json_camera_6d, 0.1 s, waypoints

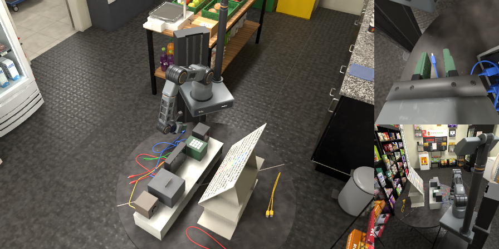R -29 12 2011, 60 -2 80, 74 41 -54, 30. Base. Camera 1535, 1 -70 -72
{"arm": {"position": [-0.029, 0.012, 2.011], "rotation": [0.312, -0.913, -0.262, 0.736, 0.407, -0.541], "gripper": 0.030}, "base": [0.000, 0.000, 0.000]}

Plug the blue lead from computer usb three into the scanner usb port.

{"arm": {"position": [-0.028, 0.017, 2.031], "rotation": [0.293, -0.905, -0.309, 0.814, 0.406, -0.416], "gripper": 0.030}, "base": [0.000, 0.000, 0.000]}
